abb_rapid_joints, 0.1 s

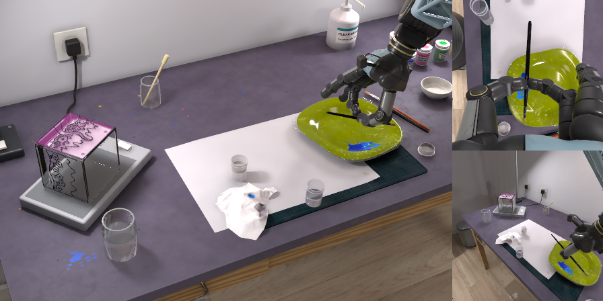R joints 35 71 8 57 17 65 -37, 821 -334 103, 3 43 -90, 100 -6 1, 0, tips 0 -14 158, 30 101 174, 0 9 160, -30 101 173. Torso joints 598. Camera -116 493 1000, 68 -35 -64, -44 -90 3
MoveAbsJ [34.6,71.0,7.7,57.0,16.9,64.8,-37.2], vmax, fine, tool0;
g_MoveTo 0.0;
Set_thumb [0.0,-13.9,157.5];
Set_index [30.3,100.7,174.0];
Set_middle [0.0,8.9,159.6];
Set_ring [-30.3,100.7,173.2];
Set_torso [598.4];

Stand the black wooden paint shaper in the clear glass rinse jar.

MoveAbsJ [37.3,73.7,10.9,52.4,19.9,72.0,-37.8], vmax, fine, tool0;
Set_thumb [0.0,-12.2,156.0];
Set_index [30.3,100.6,174.1];
Set_middle [0.0,4.8,157.4];
Set_ring [-30.3,100.8,173.2];
